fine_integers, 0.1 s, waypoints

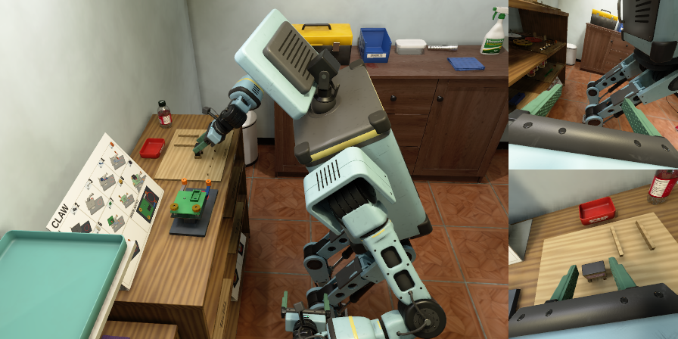R 554 -298 914, 75 -6 -66, -9 -100 0, 57. L 166 287 753, -8 -96 -27, -100 8 1, 110. Base. Camera 260 990 1839, 5 -77 -63, -100 -2 -4
55364,-29766,91395,28272,-1257,12893,5652,16595,28714,75265,13419,-14455,10016,11000,0,0,0

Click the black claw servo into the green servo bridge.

55582,-29771,90938,28295,-1138,12707,5952,16659,28661,75291,13349,-14484,10040,11000,51,-2,0
